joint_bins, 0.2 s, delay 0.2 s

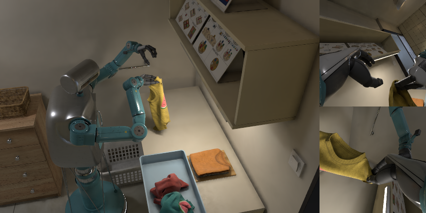R joints 86 3 -54 107 32 -72 -35, 533 114 419, 94 11 -33, -11 99 1, 0, tips 15 39 126, 19 53 126, 4 48 126. L joints 72 56 -20 100 117 -49 -7, 518 218 520, 32 -80 -51, -48 33 -82, 55, tips 15 -12 124, 21 -81 125, 4 -82 125. Torso joints 279. Base. Camera 325 -1419 1378, 11 79 -60, 99 -17 -3

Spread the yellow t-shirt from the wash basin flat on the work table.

135 124 131 119 128 116 134 0 128 128 128 128 128 128 128 128 128 114 152 124 145 125 153 159 146 128 128 128 128 128 128 128 128 128 128 128 128 128
